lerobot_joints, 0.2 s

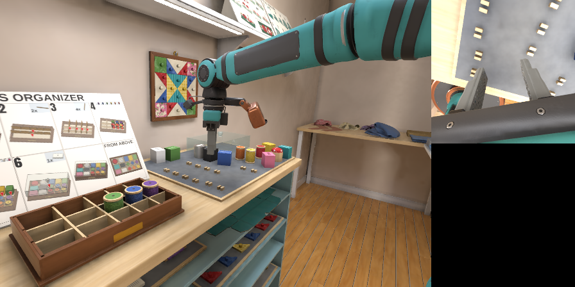R joints 32 0 100 0 80 138, 567 -309 960, 0 1 -100, 19 -98 -1, 48. Camera 365 355 1136, 27 -94 -22, -96 -28 4
{"j1.pos": 31.6, "j2.pos": -0.3, "j3.pos": 100.0, "j4.pos": 0.4, "j5.pos": 80.1, "j6.pos": 137.5, "grip.pos": 44}

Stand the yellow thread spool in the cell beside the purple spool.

{"j1.pos": 38.1, "j2.pos": 1.3, "j3.pos": 98.1, "j4.pos": -0.1, "j5.pos": 80.5, "j6.pos": 136.1, "grip.pos": 46}
